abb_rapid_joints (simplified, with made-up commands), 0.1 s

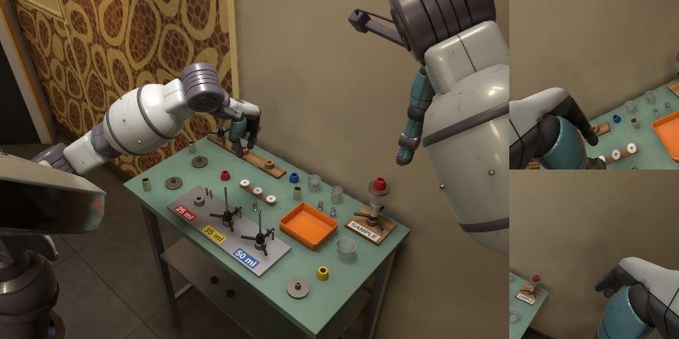R joints 114 37 -47 107 67 -115 55, 678 -143 544, 0 0 -100, 100 0 0, 119, tips 21 -13 152, 30 130 154, 6 130 155. L joints 67 53 -27 116 44 -98 47, 706 348 241, 0 0 -100, -97 -24 0, 10, tips 21 -36 153, 23 -80 155, 9 -54 92. Torso joints 482. Base. Camera 120 -386 934, 50 59 -63, 75 -66 -2
T_ROB_R: MoveAbsJ [113.8,36.6,-46.9,107.4,66.6,-115.2,54.6], v10, fine, tool0;
T_ROB_R: g_MoveTo 119.0;
T_ROB_R: Set_thumb [21.3,-13.5,151.9];
T_ROB_R: Set_index [30.0,129.6,153.6];
T_ROB_R: Set_middle [5.7,130.3,154.5];
T_ROB_L: MoveAbsJ [66.8,53.0,-26.8,116.4,43.8,-98.2,47.2], v10, fine, tool0;
T_ROB_L: g_MoveTo 10.1;
T_ROB_L: Set_thumb [21.0,-36.3,153.2];
T_ROB_L: Set_index [23.5,-79.9,155.4];
T_ROB_L: Set_middle [8.9,-53.8,92.5];
Set_torso [481.8];
Set_base [0.0,0.0,0.0];

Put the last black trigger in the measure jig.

T_ROB_R: MoveAbsJ [113.8,36.6,-46.9,107.3,66.6,-115.2,54.6], v10, fine, tool0;
T_ROB_R: Set_thumb [21.3,-13.4,152.0];
T_ROB_L: MoveAbsJ [66.5,55.2,-24.7,110.4,45.9,-93.6,41.3], v400, fine, tool0;
T_ROB_L: g_MoveTo 10.3;
T_ROB_L: Set_thumb [21.0,-36.5,153.2];
T_ROB_L: Set_middle [8.8,-53.9,92.7];
